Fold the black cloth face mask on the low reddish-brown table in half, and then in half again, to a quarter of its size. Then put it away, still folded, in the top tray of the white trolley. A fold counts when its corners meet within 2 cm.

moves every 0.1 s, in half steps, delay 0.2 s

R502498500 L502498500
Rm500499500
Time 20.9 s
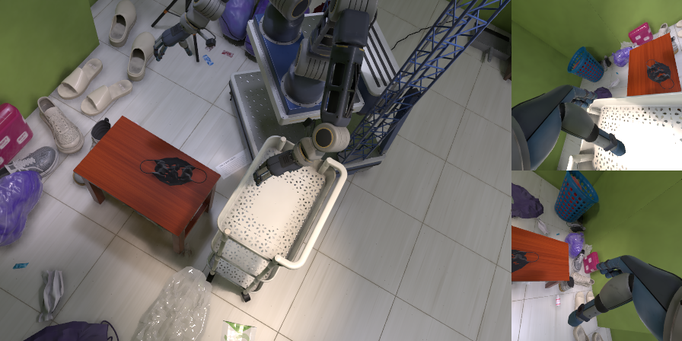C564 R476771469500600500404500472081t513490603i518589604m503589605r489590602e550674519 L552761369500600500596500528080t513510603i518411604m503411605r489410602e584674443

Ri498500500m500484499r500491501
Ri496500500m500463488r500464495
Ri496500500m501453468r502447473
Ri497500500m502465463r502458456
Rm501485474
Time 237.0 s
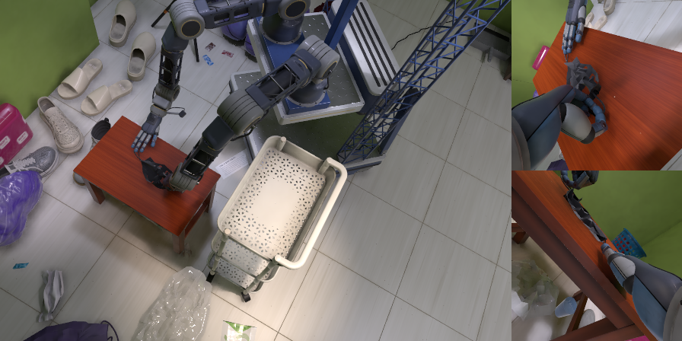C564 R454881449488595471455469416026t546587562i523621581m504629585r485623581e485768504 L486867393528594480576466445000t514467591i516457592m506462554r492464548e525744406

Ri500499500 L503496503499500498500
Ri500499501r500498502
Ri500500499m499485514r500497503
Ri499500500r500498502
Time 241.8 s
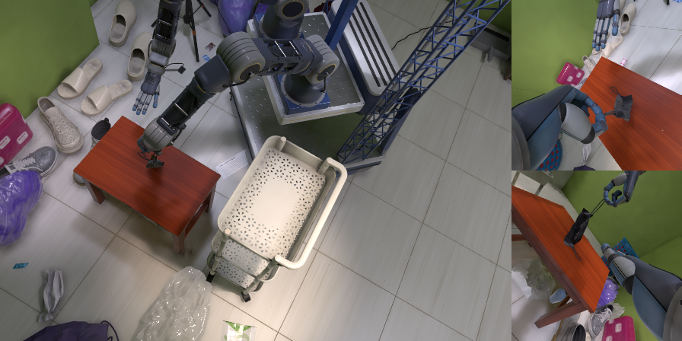C564 R454847472492597477466476409025t546587562i522620581m504629586r485622582e485731520 L462820410522596483577472443000t514467591i516457592m506462554r492464548e523713428

L478460513
L488480507501500502500
hold
hold
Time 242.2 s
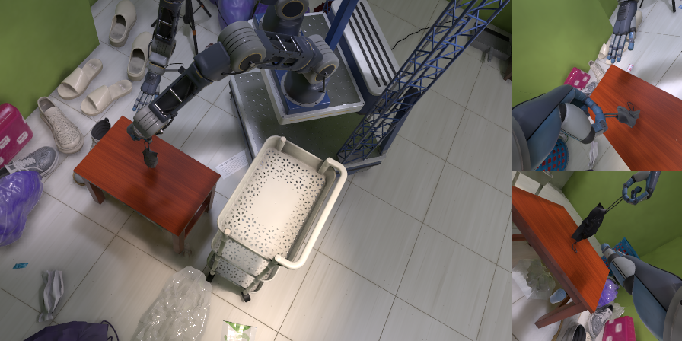C564 R454847472492597477466476409025t546587562i522620581m504629586r485622582e485731520 L457811413521597485578474442000t514467591i516457592m506462554r492464548e523710431

hold
L502498500
hold
hold
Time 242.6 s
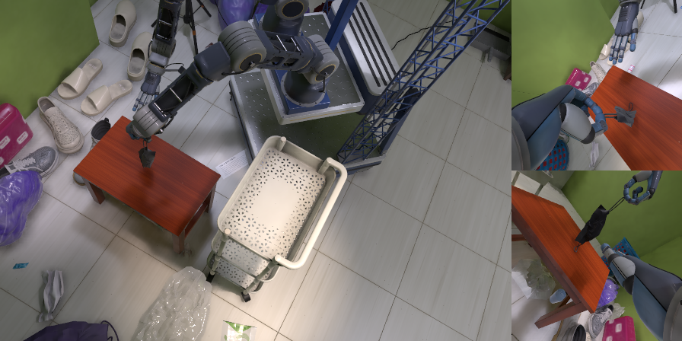C564 R454847472492597477466476409025t546587562i522620581m504629586r485622582e485731520 L457811413520597485578475442000t514467591i516457592m506462554r492464548e523710431

hold
hold
hold
hold
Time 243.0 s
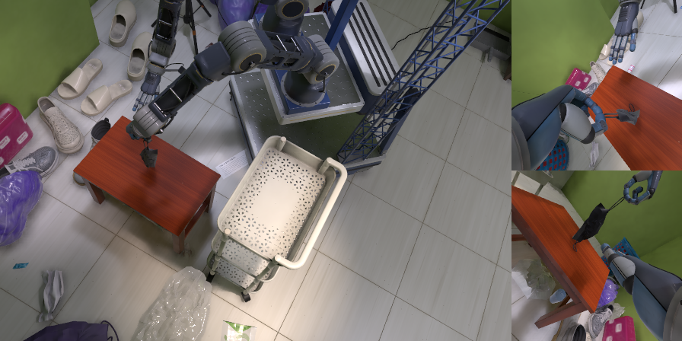C564 R454847472492597477466476409025t546587562i522620581m504629586r485622582e485731520 L457811413520597485578475442000t514467591i516457592m506462554r492464548e523710431

hold
hold
hold
hold
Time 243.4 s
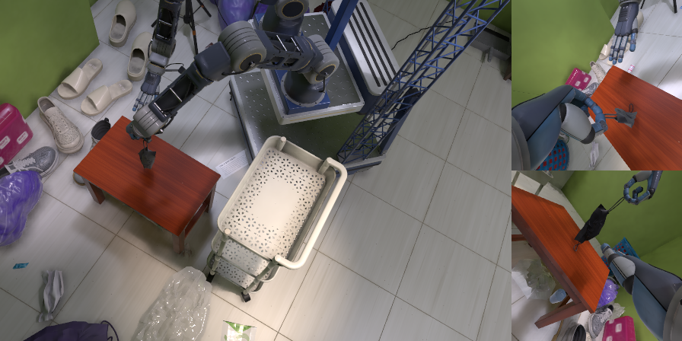C564 R454847472492597477466476409025t546587562i522620581m504629586r485622582e485731520 L457811413520597485578475442000t514467591i516457592m506462554r492464548e523710431

hold
hold
hold
hold
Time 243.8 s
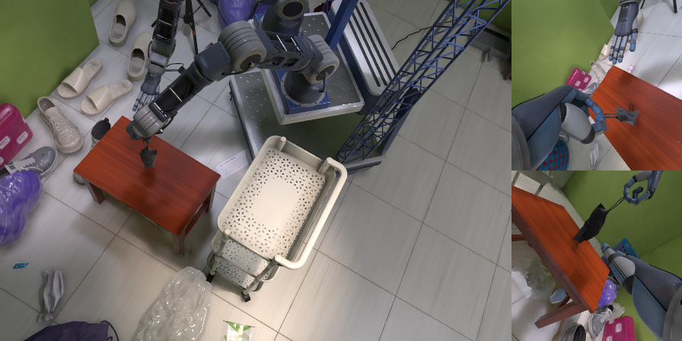C564 R454847472492597477466476409025t546587562i522620581m504629586r485622582e485731520 L457811413520597485578475442000t514467591i516457592m506462554r492464548e523710431

R496510509 L502490499500490500500
R489524518500498500500 L503480497500480500500
R484536525498494501500 L505472495500474502500
R481542528498494501500 L505470495500468502500
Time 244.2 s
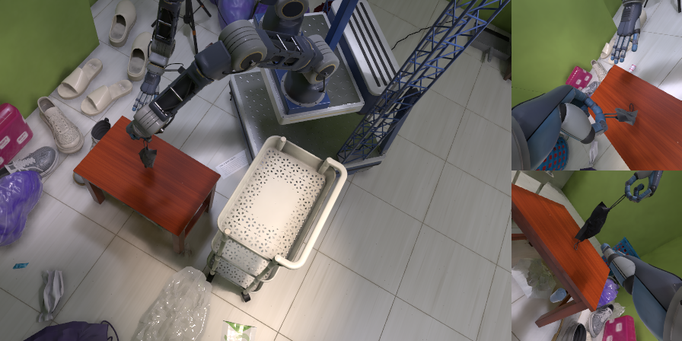C564 R453850474493597477467476409025t546587562i522620581m504629586r485622582e484734521 L457810413521597486582475448000t514467591i516457592m506462554r492464548e524708432

R480546530498494501500 L508476494500464502500
R480544530498494501500 L508484494500464502500
R484536525498496501500 L507492496500466502500
R490524516 L505494495499466504500e499488522
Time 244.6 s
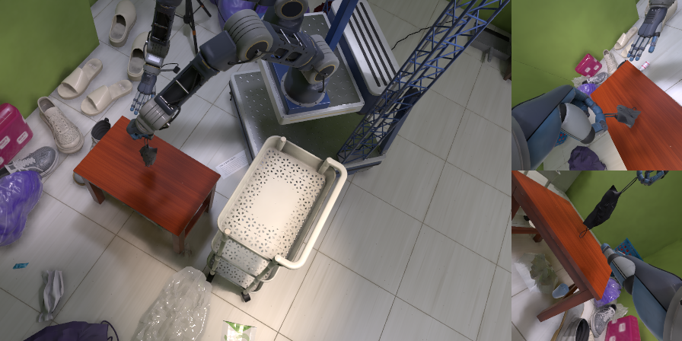C564 R449860480493597475471474408025t546587562i522620581m504629586r485622582e481745526 L458805412523597492593476471000t514467591i516457592m506462554r492464548e526703436

R494512509500498502500 L507496496499464504500
L507498498499464504500
L507498496499466504500
R502498500 L507498496500466502500
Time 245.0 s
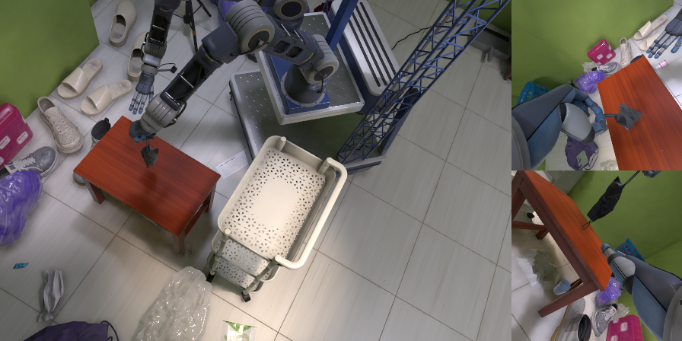C564 R447864482492596474473473408025t546587562i522620581m504629586r485622582e480750527 L459804411522598498598478497000t514467591i516457592m506462554r492464548e527700441

L509500496500464502500
L507500496497464503500
L507498496497466503500
L507498496499466504500
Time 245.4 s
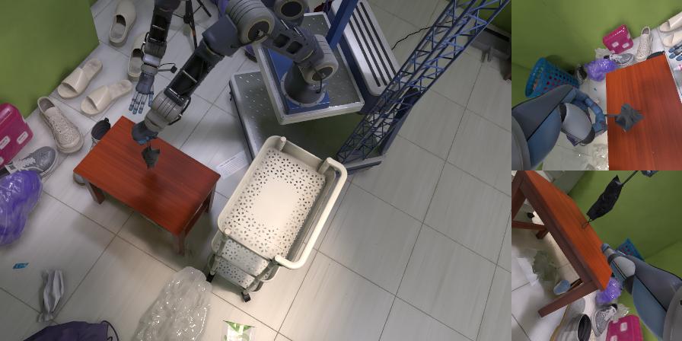C564 R447864482492596474473473408025t546587562i522620581m504629586r485622582e480749527 L461805410520598503595480524000t514467591i516457592m506462554r492464548e526699446

L509500496499464504500
L509500498499464504500
L509500498498466501500
L509500496498466501500
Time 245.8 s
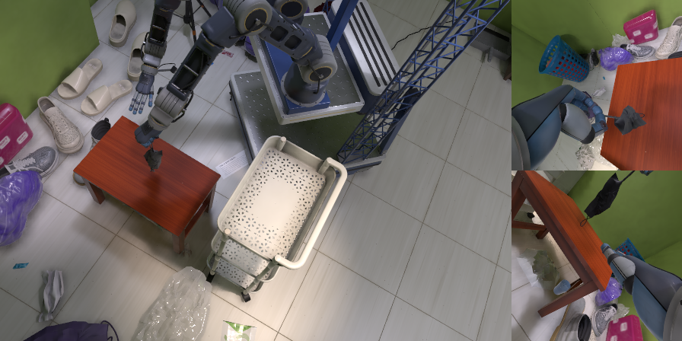C564 R447864482492596474473473408025t546587562i522620581m504629586r485622582e480749527 L462805409515599507586483548000t514467591i516457592m506462554r492464548e524698453

L509500496499466504500
L509500496499466504500
L507500498500472502500
L504498499500480502500
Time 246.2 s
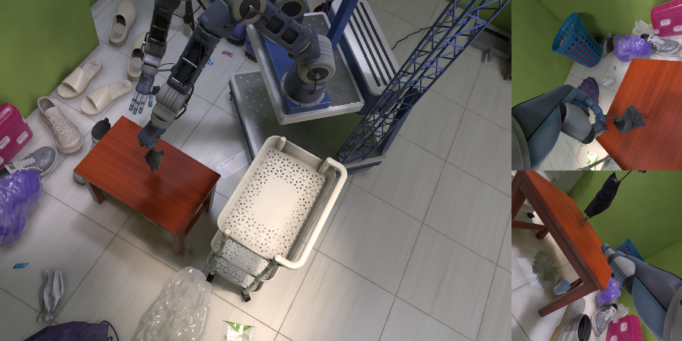C564 R447864482492596474473473408025t546587562i522620581m504629586r485622582e480749527 L464805408511599510571485569000t514467591i516457592m506462554r492464548e520700463

hold
L502498500498498500500
hold
L500498500500500500500
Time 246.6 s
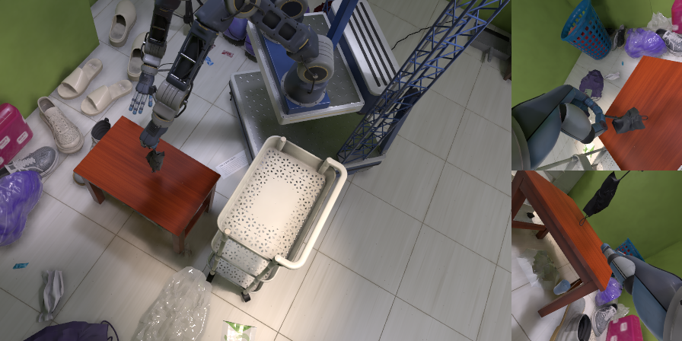C564 R447864482492596474473473408025t546587562i522620581m504629586r485622582e480749527 L464805408509599510564486576000t514467591i516457592m506462554r492464548e519702468

hold
hold
hold
hold
